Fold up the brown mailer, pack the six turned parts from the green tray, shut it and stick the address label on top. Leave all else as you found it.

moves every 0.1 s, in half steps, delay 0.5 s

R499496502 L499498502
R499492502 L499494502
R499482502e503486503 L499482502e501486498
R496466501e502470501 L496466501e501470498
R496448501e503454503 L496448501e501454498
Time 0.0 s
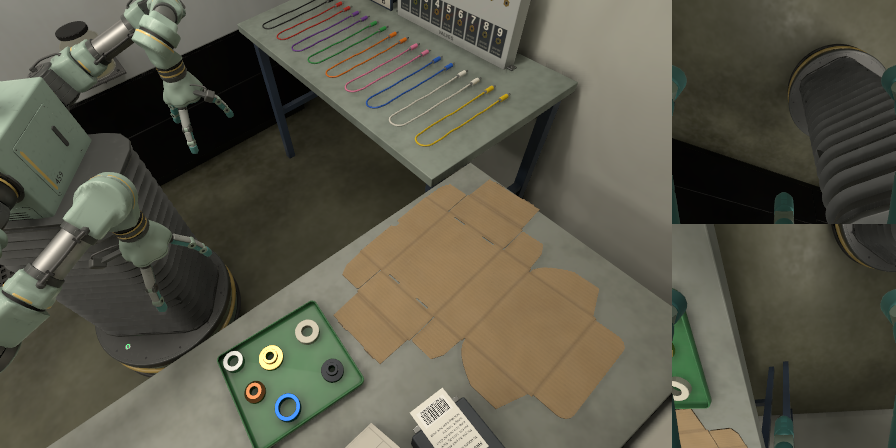C554 R395680352500600500498500600142t500418647i571541647m429541647e351635299 L397666450500600500502500400142t500582647i571459647m429459647e375618516

R496440501e503446503 L496440501e499446498
R499440502e506448505 L499440502e499448498
R499446502e506450505 L499446502e501452498
R499450502e505454503 L499452502e502456499
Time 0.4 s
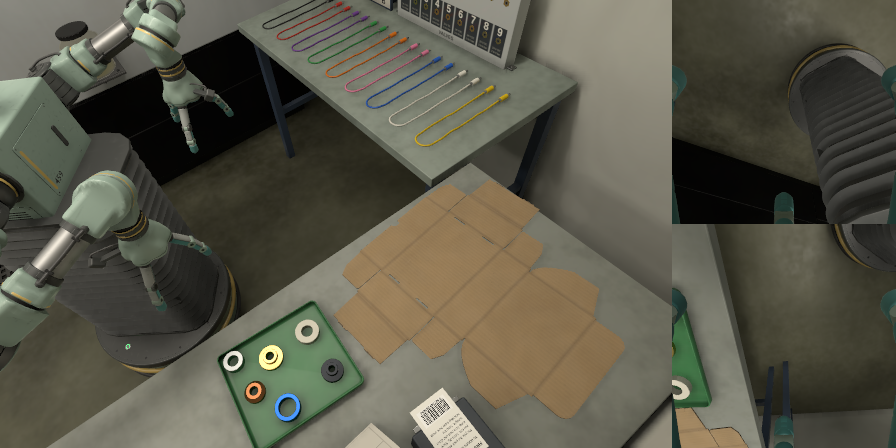C554 R395677352500600500498500600142t500418647i571541647m429541647e351633299 L397663450500600500502500400142t500582647i571459647m429459647e375615516

R498450501e503452503 L496452501e502454499
R496450501e503452503 L496450501e502454499
R496448501e503452503 L497450503e502452499
R497450503e505452503 L497450503e502452499
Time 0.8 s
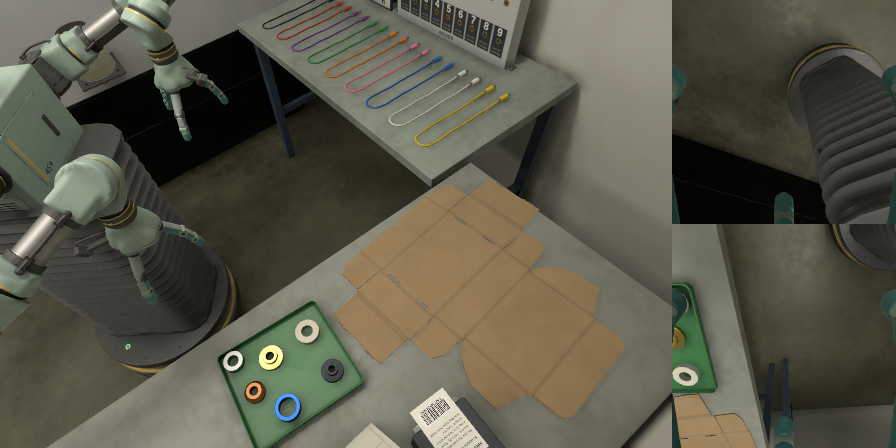C554 R395668352500600500498500600142t500418647i571541647m429541647e351625300 L397654450500600500502500400142t500582647i571459647m429459647e375608516

R499456502e505454503 L497458503e504458501
R499470502e505468503 L499470502e504472499
Le504490499
hold
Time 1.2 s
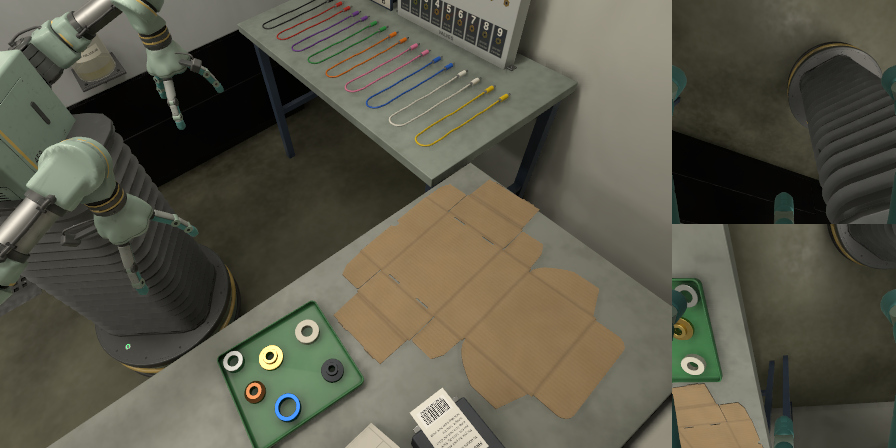C554 R395659352500600500498500600142t500418647i571541647m429541647e351616300 L397645450500600500502500400142t500582647i571459647m429459647e375599516

hold
L496496501
hold
hold
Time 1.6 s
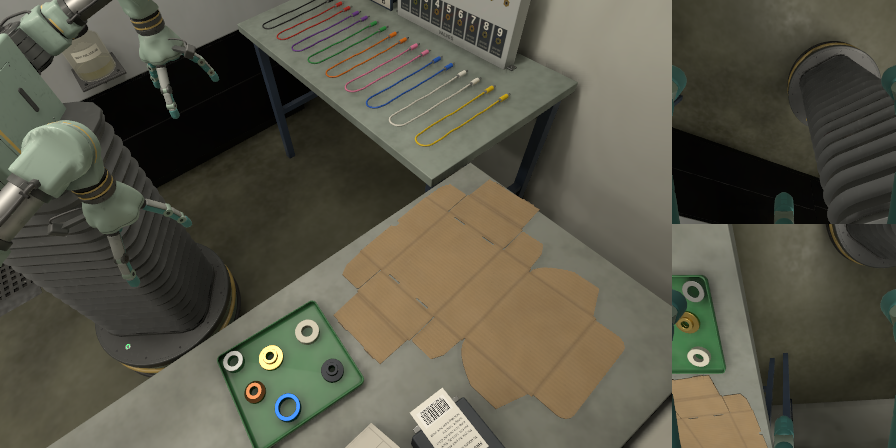C554 R395652352500600500498500600142t500418647i571541647m429541647e351608299 L397638450500600500502500400142t500582647i571459647m429459647e375591516

B501500499
B504502497
B508505494
B513508490
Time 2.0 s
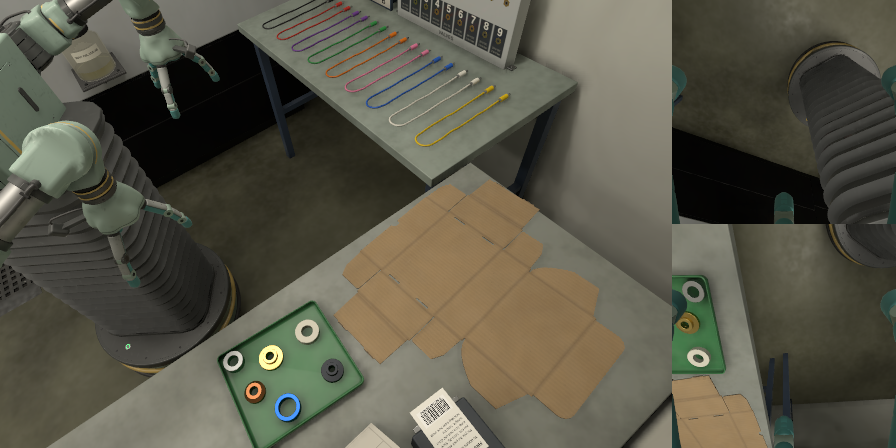C554 R395652352500600500498500600142t500418647i571541647m429541647e351608299 L397638450500600500502500400142t500582647i571459647m429459647e375591516

B518510486
B523512482
B527515479
B531517476
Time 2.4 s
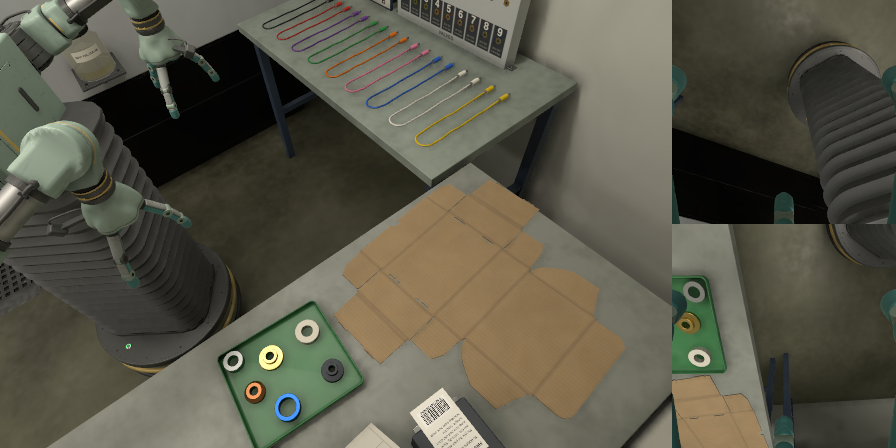C554 R395652352500600500499500600142t500418647i571541647m429541647e351608299 L397638450500600500501500400142t500582647i571459647m429459647e376591516

B535519472
B540521469
B543523467
B547524465
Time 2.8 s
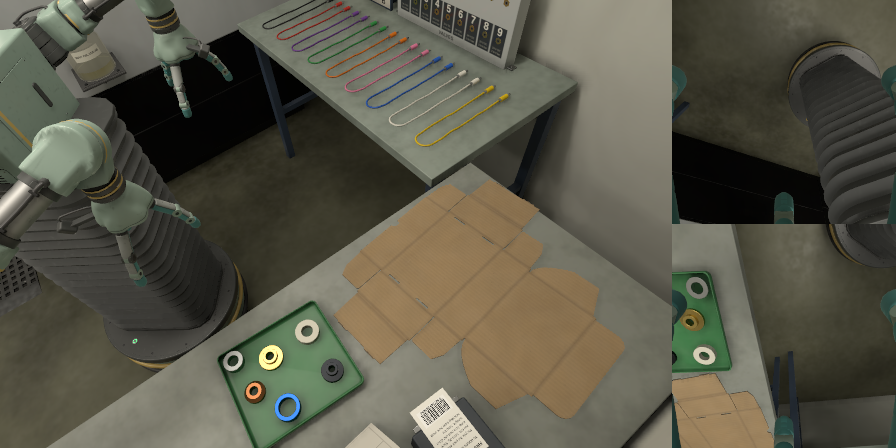C554 R401652352500600500504500600142t500418647i571541647m429541647e354608302 L408638449500600500496500400142t500582647i571459647m429459647e390591516

B550526462
B553527459
B554528457
B556529456
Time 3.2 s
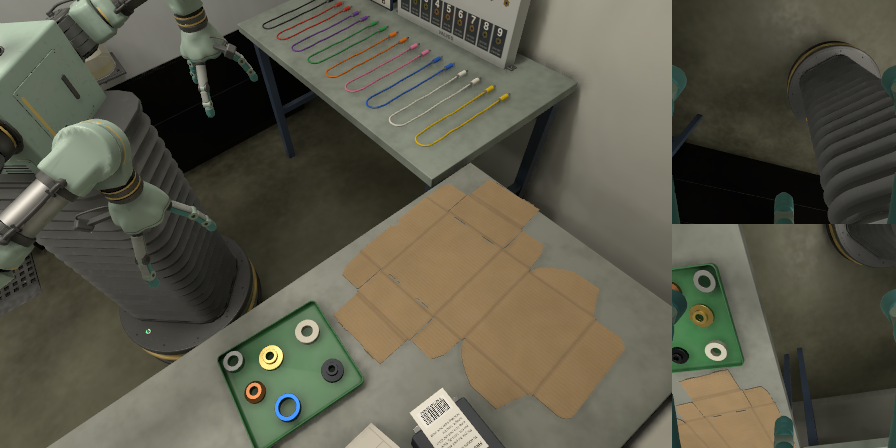C554 R410652351500600500513500599142t500418647i571541647m429541647e359608305 L425638447500600500487500401142t500582647i571459647m429459647e414591516

B558530455
B560531454
B561531454
B561531454
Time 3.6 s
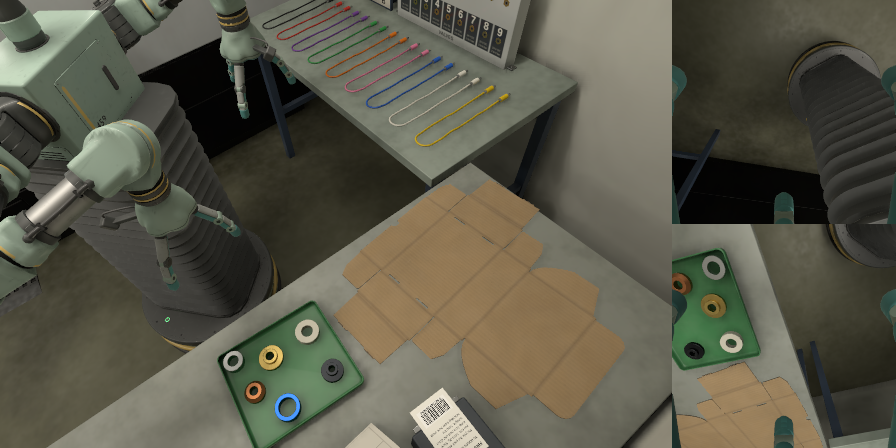C554 R422652348500600500524500597142t500418647i571541647m429541647e366608308 L448638442500600500476500403142t500582647i571459647m429459647e444591511

B561531453
B560531453
B559531454
B558530455
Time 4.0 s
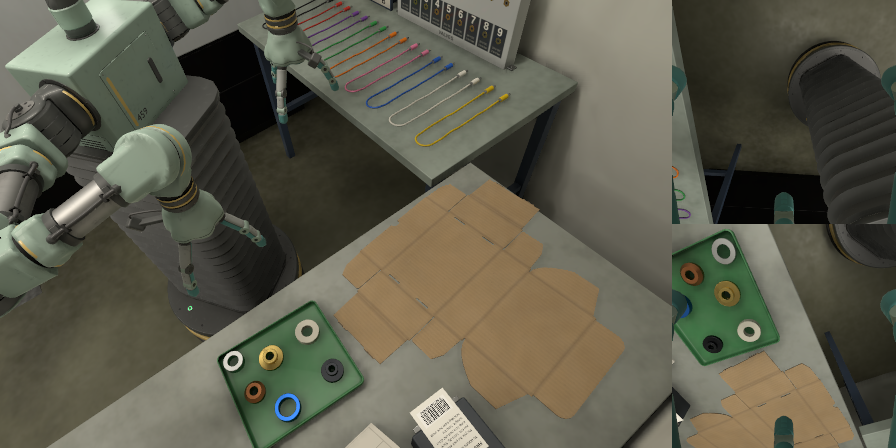C554 R435652343500600500536500593142t500418647i571541647m429541647e374608311 L473638433500600500464500407142t500582647i571459647m429459647e478591502

B557529456
B555528458
B552528460
B550526462
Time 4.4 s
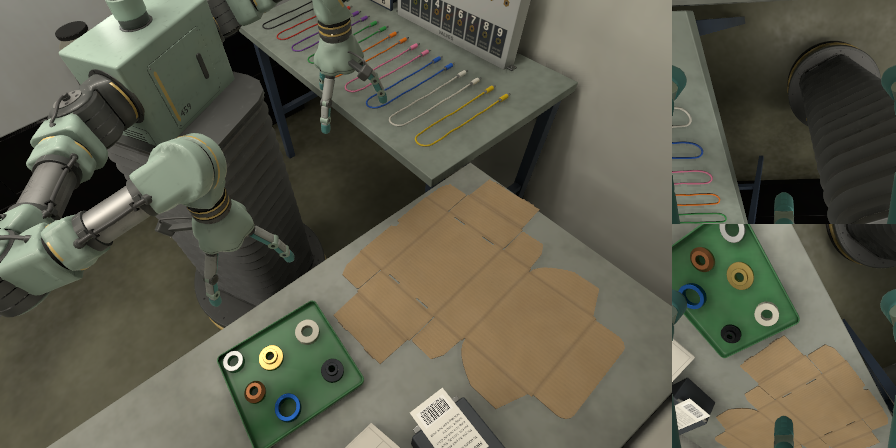C554 R447652337500600500548500587142t500418647i571541647m429541647e383608313 L498638421500600500452500413142t500582647i571459647m429459647e512591488

B547524464
B543523466
B539521469
B536519472
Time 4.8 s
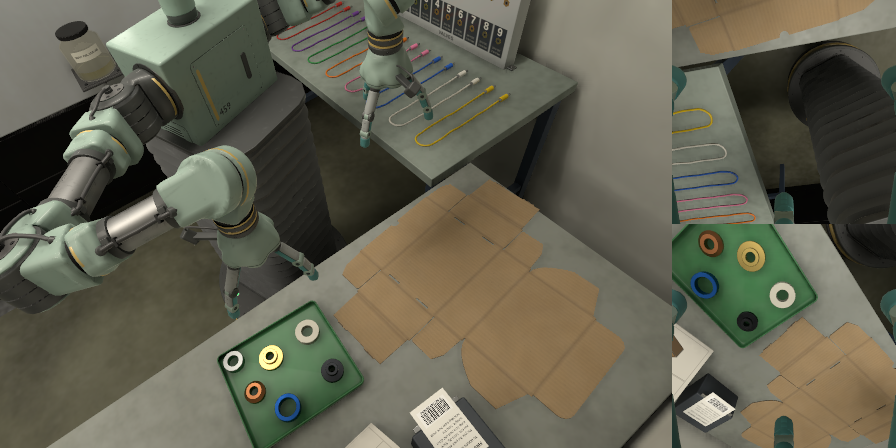C554 R457652330500600500558500582142t500418647i571541647m429541647e389608313 L516638408500600500442500418142t500582647i571459647m429459647e534591476

B532517476
B527515479
B523512482
B518510486
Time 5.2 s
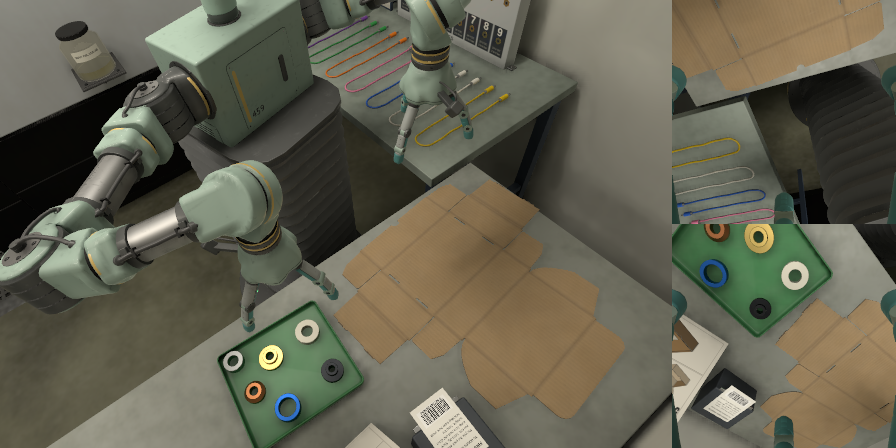C554 R466652322500600500567500575142t500418647i571541647m429541647e397608313 L533638393500600500434500425142t500582647i571459647m429459647e562591456

B513508490
B508505493
hold
hold
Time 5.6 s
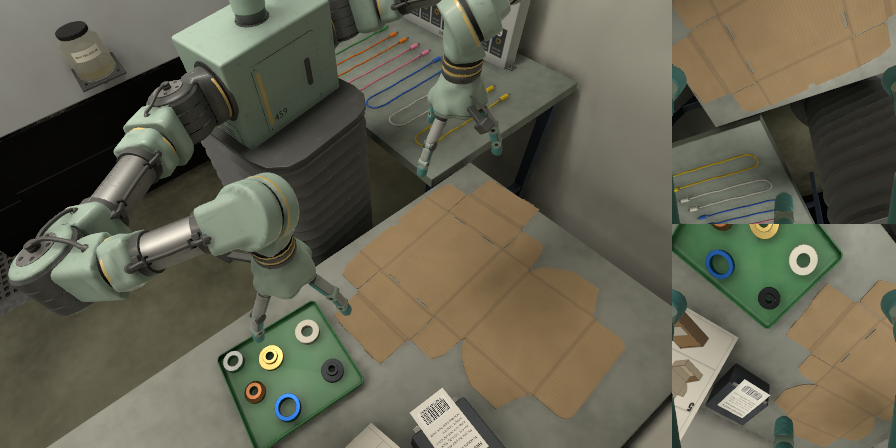C554 R470652318500600500571500571142t500418647i571541647m429541647e401608313 L542638385500600500429500429142t500582647i571459647m429459647e572591448

hold
hold
hold
hold
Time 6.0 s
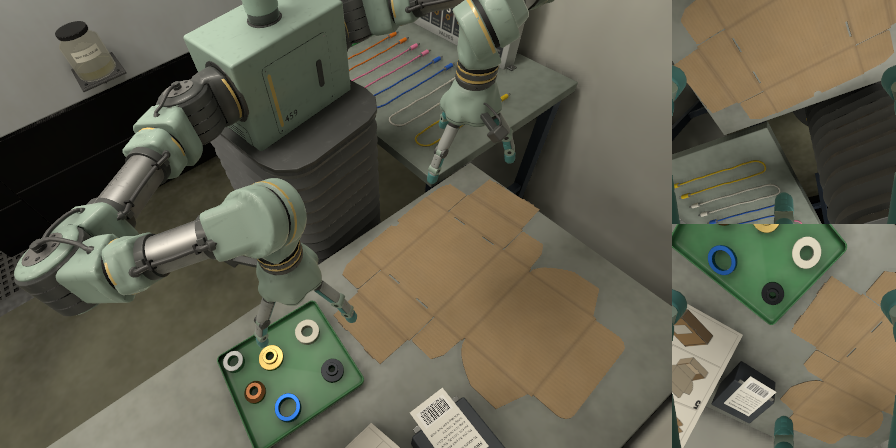C554 R472652316500600500573500569142t500418647i571541647m429541647e403608313 L545638381500600500427500431142t500582647i571459647m429459647e579591442

hold
hold
hold
hold
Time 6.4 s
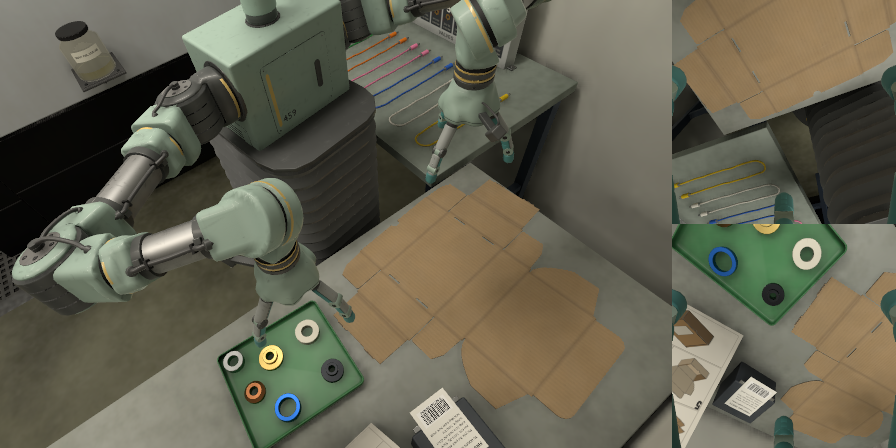C554 R472652316500600500573500569142t500418647i571541647m429541647e403608313 L545638381500600500427500431142t500582647i571459647m429459647e579591441

hold
hold
hold
hold
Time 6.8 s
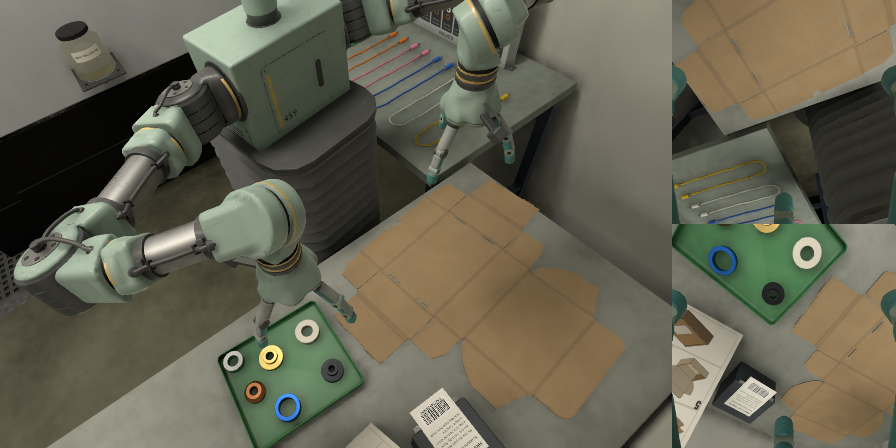C554 R472652316500600500573500569142t500418647i571541647m429541647e403608313 L545638381500600500427500431142t500582647i571459647m429459647e579591441

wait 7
R502502506t500507500i494496500m506496500 L503504503500494500500t500492500i493504500m507504500
R503506510500502500500t500512500i490494500m510494500 L507510504500488500500t500488500i489506500m511506500
R507516517499504498500t500511500i490495500m510495500 L514522506502476501500t500489500i490506500m510506500
R511522522501506498500t500509499i491495499m509495499 L519530507502466501500t500491500i491505500m509505500
R514530527501508498500t500506500i491495500m509495500 L523536508502460501500t500494500i490506500m510506500
R514532527501508498500t500505500i491494500m509494500 L525540507502456501500t500495500i490506500m510506500
R514532527501508498500t500506500i490494500m510494500 L527540507502456501500t500495500i491505500m509505500
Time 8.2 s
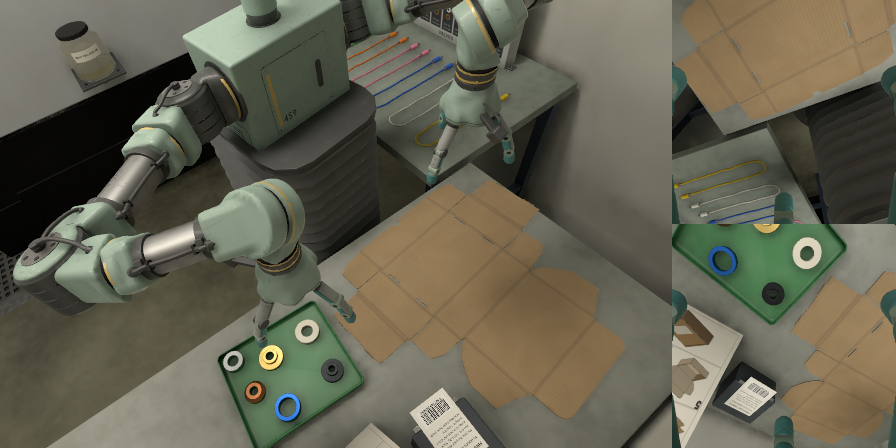C554 R472653316500600500573500569139t500422647i567539647m433539647e403608313 L545639381500600500429500430139t500578647i567461647m433461647e579592441

R512532528501508498500t500507500i490494500m510494500 L527542507502454501500t500493500i490506500m510506500
R513532529501508498500t500508500i490495500m510495500 L527540507502456501500t500492500i490506500m510506500
R513532529501508498500t500508500i490494499m510494499 L525542507502454501500t500492500i490506500m510506500
R514532527501508498500t500508500i490494496m510494496 L525542507502456501500t500492500i490506495m510506495
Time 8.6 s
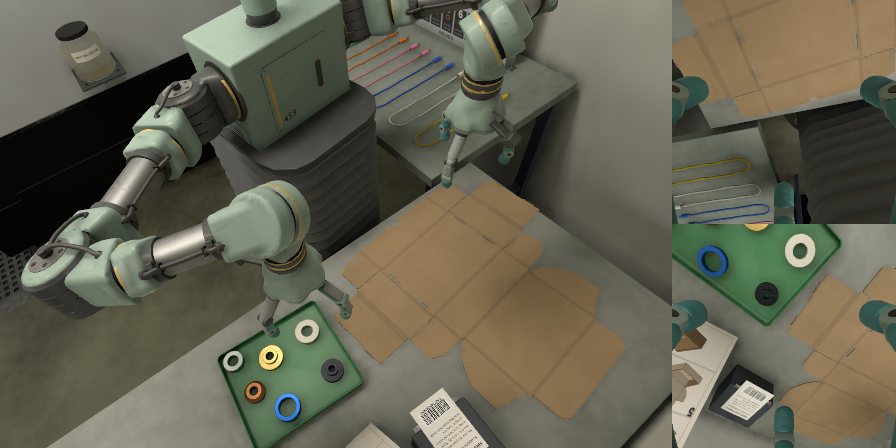C554 R474656319501600501575499566115t500433647i557533647m443533647e404611312 L548644381499600502442501418115t500567647i556467647m444467647e581595442

R514532527501508498500t500508500i490494492m510494492 L525542507502456501500t500492500i490506491m510506491
R514532527501508498500t500508500i489494487m511494487 L525540507502456501500t500491500i489506487m511506487
R512532528501508498500t500511496i496498494m504498494 L527540507502454501500t500490496i496502494m504502494
R514532527501508498500t500512492i496498494m504498494 L527540507502454501500t500488492i497502494m503502494
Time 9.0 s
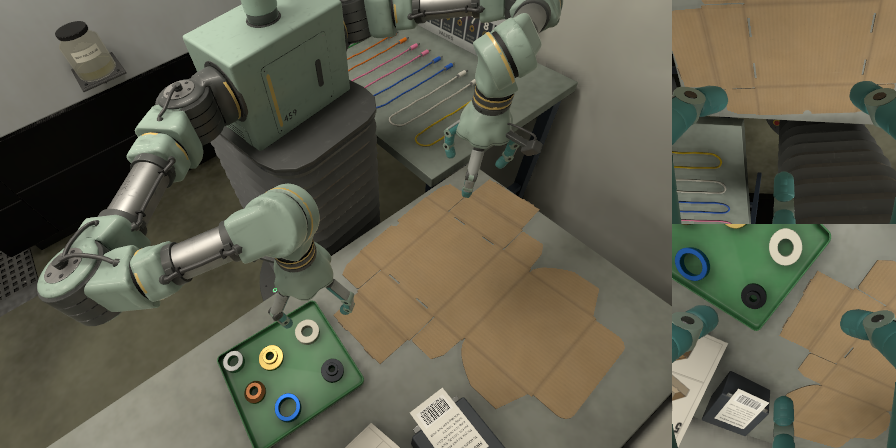C554 R477664324503600502579497562090t500442647i544525647m456525647e407617311 L554652382497600503471502404089t500558647i543475647m457475647e584604445

R512532528501508498500t500512489m502499497 L527542507502454501500t500488489i499501497m501501497
R512532528501508498500t500510491i499499499m501499499 L525542507502456501500t500489491i497502498m503502498
R512532528501508498500t500510497i491495495m509495495e510518499 L525542507502456501500t500486496i487507493m513507493e505546509
R514534527501508498500t500497503i500500499m500500499e519528501 L525540507502456501500t500501500i500500499m500500499
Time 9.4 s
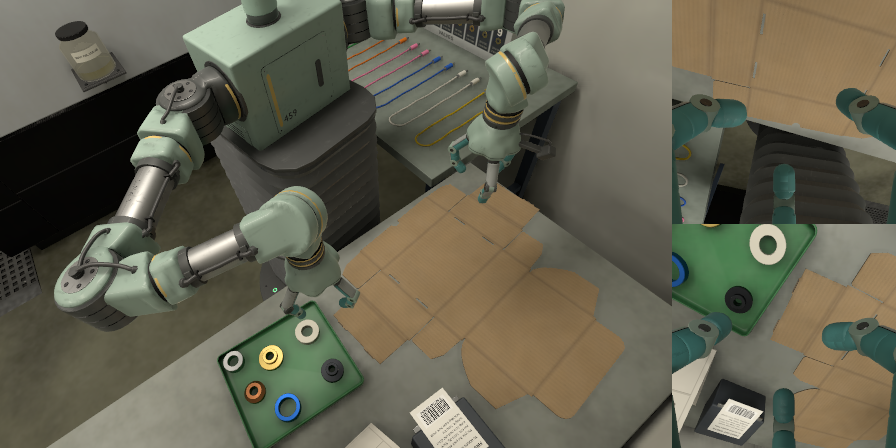C554 R479669328504600502581496558066t500451647i532518639m468518639e409620311 L558660383495600504495504400065t500549647i531482639m469482639e585609446

R514532527501508498500t500498500 L525540507502454501500t500501498i501499500m499499500
R514534527501508498500t500499496 L525542507502456501500t500504498i506496503m494496503
R514530525501508498500t500502495 L525540507502456501500t500501498
R512532526501508498500 L525540507502456501500t500500499
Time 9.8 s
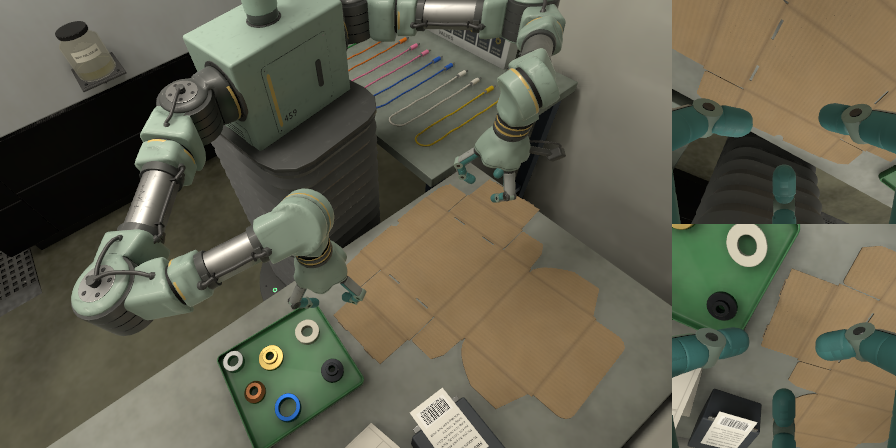C554 R482677333506600503584494553049t500467635i528516634m472516634e412626311 L563669384493600504527506404047t500532636i527484633m473484633e587617449

R512534528501508498500 L525542507505454503500t500500499
R512534528501508498500 L525542507502454501500i501500500m499500500
R514532527501508498500 L525540505502456501500
R512532526501508498500 L525542507502456501500
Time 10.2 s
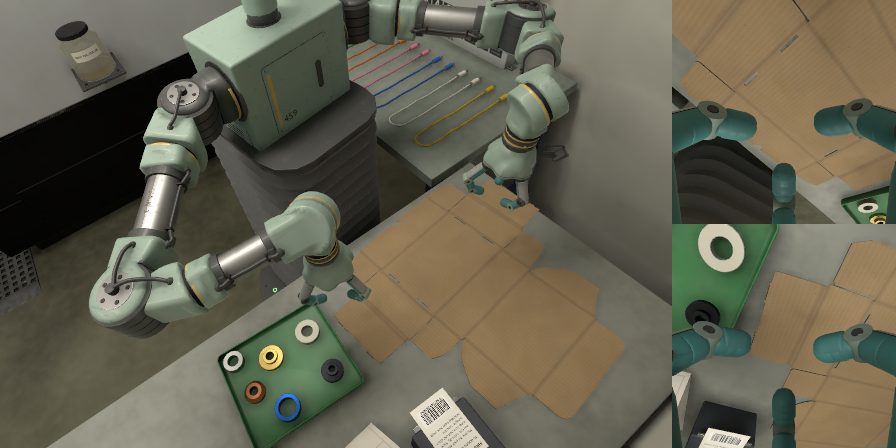C554 R484682337507600503587492549048t500467636i527516632m473516632e415630311 L567676385491599504550508414045t500532634i526485632m474485632e587624451

R512532528501508496500 L525540507502456501500
R512534526501508498500 L525540507502454501500
R512532528501508498500 L525540507502454501500
R514532525499508498500 L525542505502454501500
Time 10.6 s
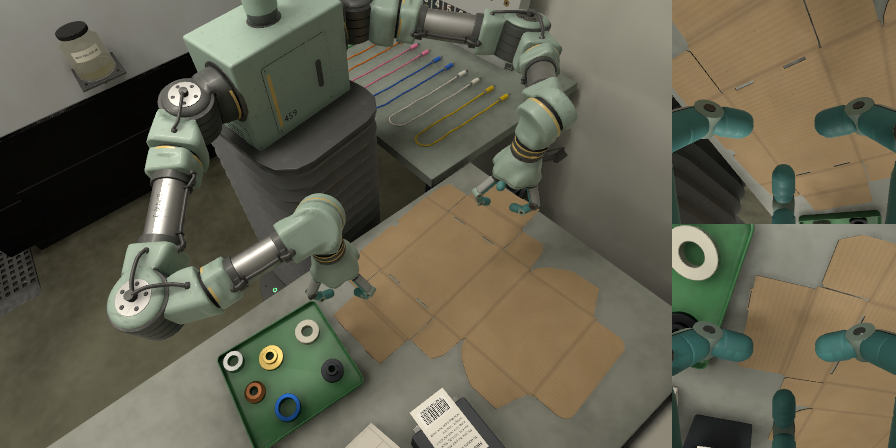C554 R487689342509600504589491545048t500468633i528516633m472516632e418635312 L572683385488599503573511432047t500532633i527484633m473484633e587630454

R512532526501508498500 L526542505502456501500
R514532525501508496500 L525542505502456501500
R512534526501508498500 L525540507504456501500
R512532528501508498500 L523540508504456501500
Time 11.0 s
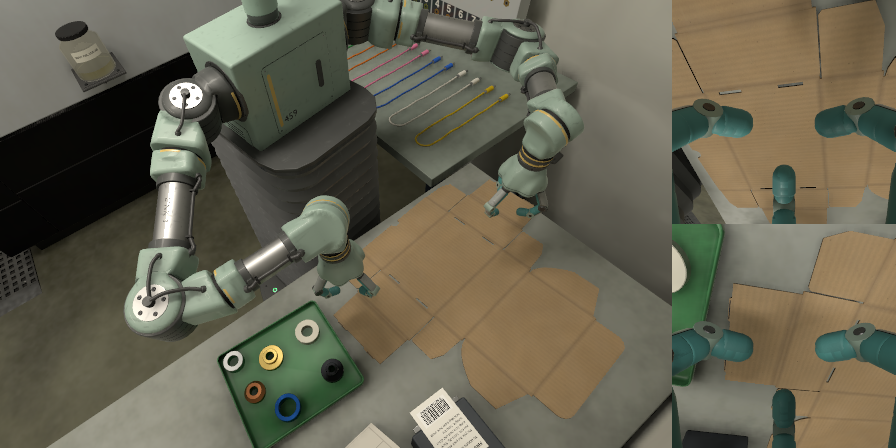C554 R490696347511599504591489539048t500468633i528516633m472516632e421643314 L578692386486599501590513459048t500532633i528484633m472484633e586638457

R512532528501508498500 L525540505502456501500
R512532526501508498500 L523540506502456501500
R511530524499508498500 L523536506502460501500
R508522519499506498500 L516528506502468499500
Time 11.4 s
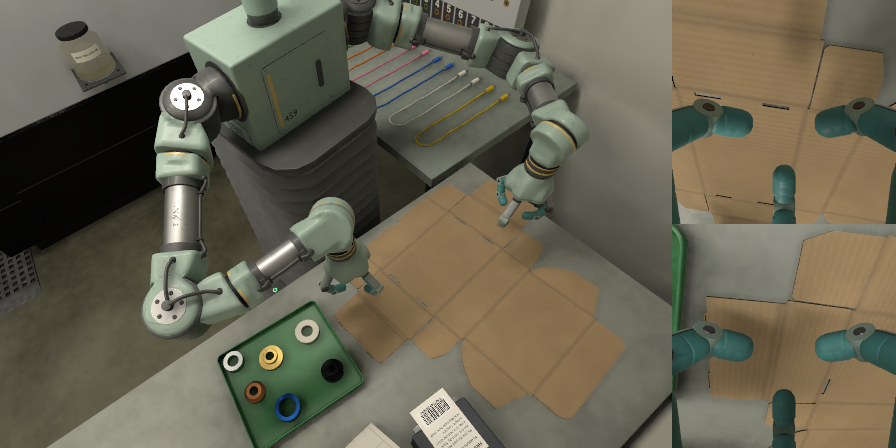C554 R493702351512599504593487535048t500468633i528516633m472516632e424648315 L582700387485599499598515486048t500532633i528484633m472484633e585643458

R506514513499504498500 L511518503502478499500
L504508501500488500500
R499502504
hold
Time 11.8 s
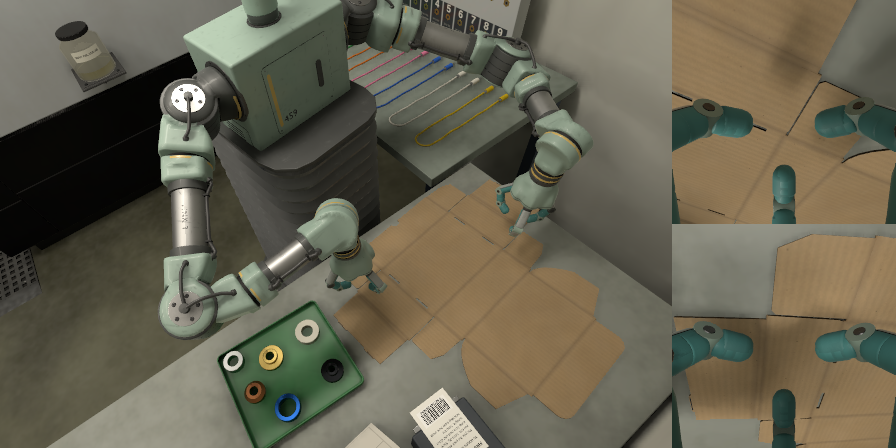C554 R495709356514599505594485530048t500468633i528516633m472516632e427654318 L587708388484599497598516514048t500532633i528484633m472484633e584649459

R498498501
hold
hold
hold
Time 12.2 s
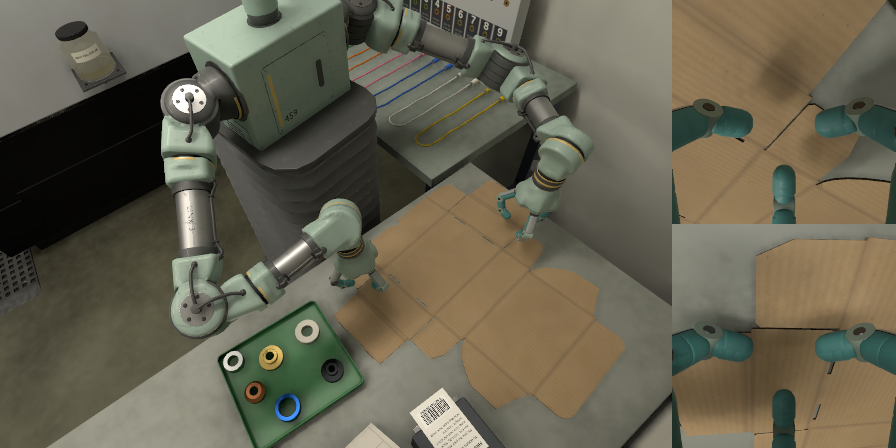C554 R496712358515599504595485528048t500468633i528516633m472516632e428656319 L589712388485599496595516527048t500532633i528484633m472484633e583651460

R498496501 L499494502
L497494503
hold
hold
L498496501
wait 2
